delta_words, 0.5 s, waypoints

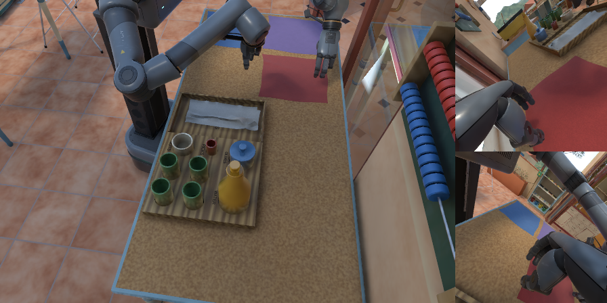R 69 695 880, -2 100 0, 16 0 99, 31, tips 16 23 124, 26 71 124, 6 70 125, -13 40 67. L 340 780 946, 0 100 -2, 14 2 99, 52, tips 17 -12 123, 27 -81 125, 6 -81 125, -13 -40 67. Base. Camera 836, 0 81 59, 100 0 0

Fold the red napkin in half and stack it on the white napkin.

R right 2 up 3 away 8 ccw 1 open 1t500500500i500500500m500500500r500500500 L right 0 close 1t500500500i500500500m500501500r500500500 B500500500
